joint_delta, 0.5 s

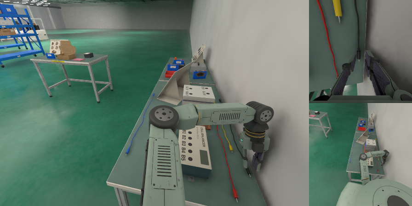R joints -26 98 91 90 69 83 -70, 716 -229 47, -15 -20 -97, 15 -97 18, 26. Torso joints 619. Base. Head 21 32. Camera 240 32 571, 79 31 -52, 36 -93 0

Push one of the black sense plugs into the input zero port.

R504480521493519482510500 B500500500
